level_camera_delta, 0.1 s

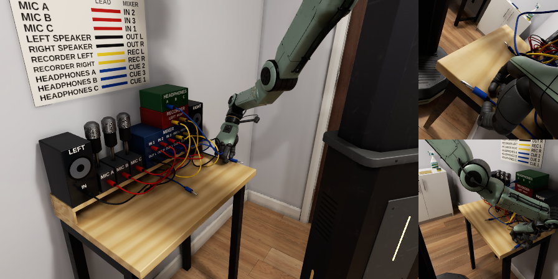R 93 540 1035, -1 100 -3, -46 -3 -89, 11, tips 22 35 129, 23 78 130, 8 52 89, -13 49 79. Base. Camera 539, 1 39 92, 100 -2 0

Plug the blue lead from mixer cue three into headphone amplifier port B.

R500501500500500500501t500500500i500500500m500500500r500500500 B500500500
